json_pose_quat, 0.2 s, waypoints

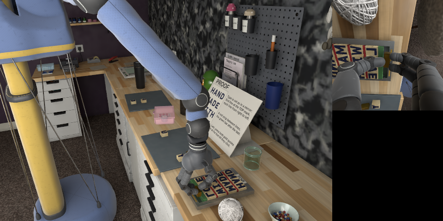R 389 -949 796, 0 -1 -100, -99 16 0, 8, tips 0 -17 159, 15 14 160, -15 13 160. Base. Camera -36 -1573 1460, 41 82 -41, 89 -46 -4
{"arm": {"position": [0.389, -0.949, 0.796], "rotation": [0.003, 0.649, -0.760, 0.001], "gripper": 0.008, "thumb": [0.000, -0.017, 0.159], "index": [0.015, 0.014, 0.160], "middle": [-0.015, 0.013, 0.160]}, "base": [0.000, 0.000, 0.000]}

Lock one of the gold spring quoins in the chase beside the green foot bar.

{"arm": {"position": [0.390, -0.950, 0.787], "gripper": 0.000, "thumb": [0.000, -0.008, 0.154], "index": [0.015, 0.006, 0.157], "middle": [-0.015, 0.006, 0.156]}}
